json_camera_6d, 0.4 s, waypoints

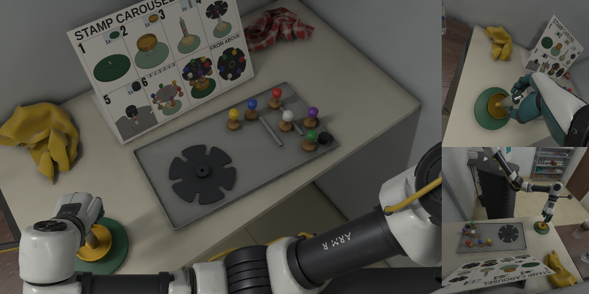R -270 160 785, -1 53 85, -12 -84 52, 33, tips 16 23 124, 24 71 125, 6 71 125, -10 42 58, -22 41 52. Base. Camera 885, 2 -52 -85
{"arm": {"position": [-0.270, 0.160, 0.785], "rotation": [-0.993, 0.092, -0.073, -0.116, -0.844, 0.523], "gripper": 0.033, "thumb": [0.016, 0.023, 0.124], "index": [0.024, 0.071, 0.125], "middle": [0.006, 0.071, 0.125], "ring": [-0.010, 0.042, 0.058], "little": [-0.022, 0.041, 0.052]}, "base": [0.000, 0.000, 0.000]}

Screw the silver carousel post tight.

{"arm": {"position": [-0.270, 0.159, 0.785], "rotation": [-0.504, 0.734, -0.456, -0.864, -0.435, 0.254], "gripper": 0.037, "thumb": [0.016, 0.021, 0.124], "index": [0.024, 0.073, 0.125], "middle": [0.006, 0.073, 0.125], "ring": [-0.010, 0.040, 0.063], "little": [-0.021, 0.040, 0.057]}, "base": [0.000, 0.000, 0.000]}
